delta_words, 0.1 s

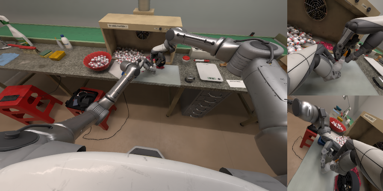R 85 443 617, -4 100 1, -92 -4 38, 6, tips 16 36 134, 16 67 136, 7 49 67, -12 47 60. L 80 495 620, 86 52 -4, -5 0 -100, 15, tips 15 -28 134, 16 -70 136, 7 -48 68, -11 -47 60. Camera 1294, 0 81 58, 100 0 0

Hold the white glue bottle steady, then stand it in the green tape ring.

R right 1 down 1 near 2 tipleft 2 close 6t500509498i501491498m500499501r500500500 L close 15t500490498i501510498m500500500r500500500
